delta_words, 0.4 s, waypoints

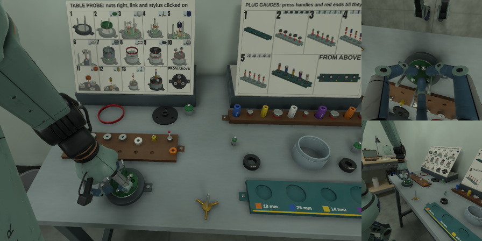R -175 542 290, 22 98 -1, -86 20 46, 18, tips 0 -18 133, 15 9 133, -15 8 132. Base. Camera 1467, -2 72 69, 100 2 0

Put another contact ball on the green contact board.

R left 20 up 57 away 19 tipnear 1 ccw 4 tipleft 2 open 4t500498500i502501500m498501500
